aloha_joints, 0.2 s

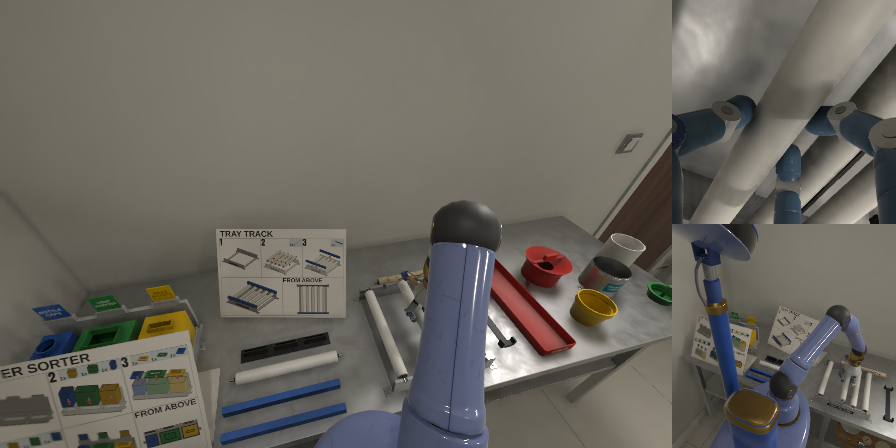R joints 28 44 -6 102 7 34 52, 459 -249 68, 0 0 -100, 0 -100 0, 32, tips 0 -29 146, 16 14 144, -17 13 145. Torso joints 589. Base. Camera 24 131 827, 77 -18 -61, -23 -97 0
[0.482, 0.767, -0.101, 1.785, 0.126, 0.596, 0.913, 0.23, 0.000, -0.029, 0.146, 0.016, 0.014, 0.144, -0.017, 0.013, 0.145, 0.589, 0.000, 0.000, 0.000]

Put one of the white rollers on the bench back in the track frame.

[0.483, 0.777, -0.100, 1.783, 0.127, 0.588, 0.911, 0.12, 0.000, -0.019, 0.143, 0.013, 0.008, 0.142, -0.013, 0.007, 0.142, 0.589, 0.000, 0.000, 0.000]
